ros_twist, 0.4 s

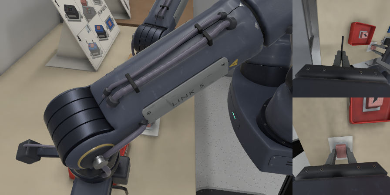R 424 114 29, 0 0 -100, 100 -1 0, 33. L 463 428 109, 0 -42 -91, -1 -91 42, 4. Base. Camera 376 770 521, 6 -84 -54, -99 -12 6

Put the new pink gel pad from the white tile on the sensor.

right_twist: {linear: {x: 0.001, y: -0.001, z: 0.000}, angular: {x: 0.00, y: 0.00, z: 0.00}}
right_gripper: {position: 0.029}
left_twist: {linear: {x: 0.000, y: 0.000, z: 0.000}, angular: {x: 0.00, y: 0.00, z: 0.00}}
left_gripper: {position: 0.000}
cmd_vel: {linear: {x: 0.000, y: 0.000}, angular: {z: 0.000}}
